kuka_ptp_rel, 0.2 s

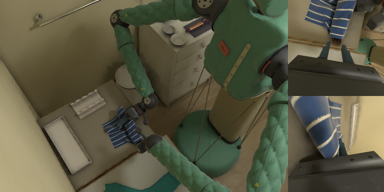R joints 47 50 -95 123 -18 -79 0, 637 -182 826, 87 -7 -50, 50 14 85, 15. L joints 84 35 -118 115 71 -37 -4, 602 -13 856, 1 -46 -89, -100 -1 -1, 36. Torso joints 796. Base. Camera 907 456 2224, -29 -44 -85, -84 55 0

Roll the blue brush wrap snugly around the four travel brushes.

R: GRIP(12.7)
L: PTP_REL {A1 1.79, A2 -2.07, A3 0.40, A4 -2.48, A5 3.76, A6 -2.91, A7 -1.82}
L: GRIP(33.4)
